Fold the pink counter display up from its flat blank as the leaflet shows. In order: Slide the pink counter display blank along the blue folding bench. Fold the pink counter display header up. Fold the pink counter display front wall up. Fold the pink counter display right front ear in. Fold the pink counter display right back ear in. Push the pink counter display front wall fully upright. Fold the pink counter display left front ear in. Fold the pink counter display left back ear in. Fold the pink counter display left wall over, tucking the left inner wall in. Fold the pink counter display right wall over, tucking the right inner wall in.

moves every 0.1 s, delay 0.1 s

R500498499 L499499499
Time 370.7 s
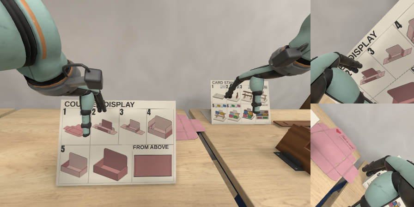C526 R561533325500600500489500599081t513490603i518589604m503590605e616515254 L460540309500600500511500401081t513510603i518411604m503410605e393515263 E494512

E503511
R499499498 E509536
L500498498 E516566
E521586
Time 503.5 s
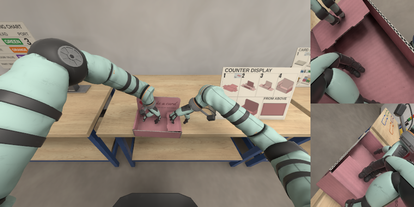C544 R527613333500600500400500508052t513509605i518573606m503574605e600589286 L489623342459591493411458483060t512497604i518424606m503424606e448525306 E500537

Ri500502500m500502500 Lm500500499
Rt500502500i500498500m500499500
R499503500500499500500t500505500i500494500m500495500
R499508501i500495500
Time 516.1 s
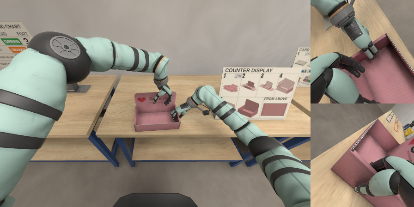C544 R531625348500600500400500499009t513542604i518563605m503564606e591592289 L501596351460591487414458470060t512497604i518424605m504424605e449520303 E500537

R494482498t500486500i500508500m500508500 L454488477501499494500
R491476498500499500500t500477501i500513500m500512500 L454488477501499494500
R492471499500498500500t500469501i500517500m501516500 L454489477501500494500
R497468500500496500500t500472501i500514500m501516500 L454491477501500493500
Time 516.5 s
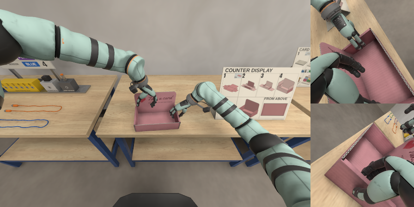C544 R528617348500600500400500498035t513527604i518574606m503575606e591587293 L480590341470595490410468469060t512497604i518424605m504424605e420508294 E500537

R507466501500495500500m501509499 L454493476502499493500
R518465500499496500500m500503499 L454495475502500493500
R528468491500501498500i500498500m500498500 L454495475501500493500
R535472482500506497500i500497500m500496500 L455495475501500493500
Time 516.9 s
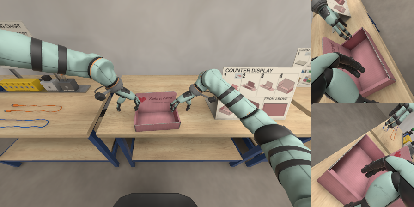C544 R532604348500600500400500493068t513505605i518585605m504586605e594580295 L463588332479598494408478468060t512497604i518424605m504424605e402507285 E500537

R539474475499509496500i500496500m500495500 L455495474502500492500e450520460
R540475472499511496500i500496500m500495500 L459495476502500493500e454526459
R539476471499511496500i500496500m500496500 L474497485501500496500e474519475
R537478474499510496500i500496500m500496500 L490499495
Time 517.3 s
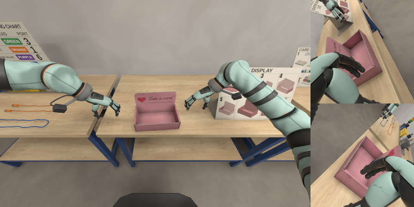C544 R551591338506600500400506507064t513504605i518580606m503580605e614569282 L443586321492600498406492467060t512497604i518424605m504424605e379516265 E500537

R524487485499507498500i500497500m500496500 L499499500
R510496495
hold
Ri500499500
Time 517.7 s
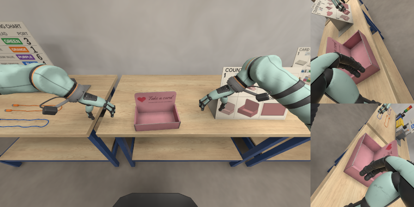C544 R559586332508600499402509515060t513503605i518576606m504576605e618565277 L442586321492600497406491467060t512497604i518424605m504424605e378516264 E500537

hold
hold
R500498497
R501498497 L501498499
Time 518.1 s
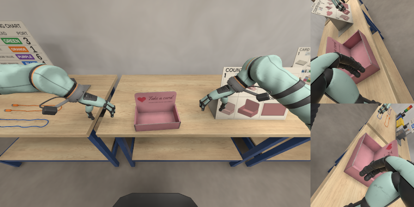C544 R559586332509600499402509515060t513503605i518576606m504576605e618565276 L442586321492600497406491467060t512497604i518424605m504424605e378516264 E500537

hold
hold
R500499499
hold
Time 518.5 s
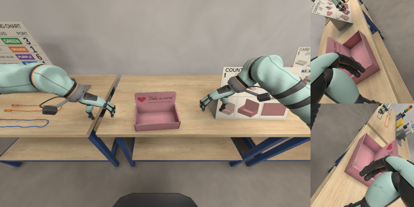C544 R559586332509600498402509515060t513503605i518576606m504576605e619565276 L442586321492600497406491467060t512497604i518424605m504424605e378516264 E500537

hold
hold
hold
hold
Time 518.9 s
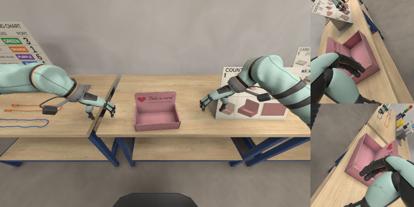C544 R559586332509600498402509515060t513503605i518576606m504576605e619565276 L442586321492600497406491467060t512497604i518424605m504424605e378516264 E500537

hold
hold
hold
hold
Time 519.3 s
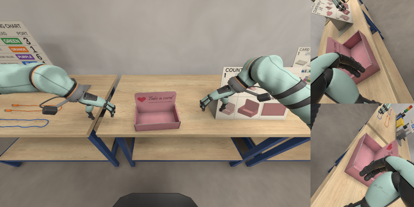C544 R559586332509600498402509515060t513503605i518576606m504576605e619565276 L442586321492600497406491467060t512497604i518424605m504424605e378516264 E500537

done
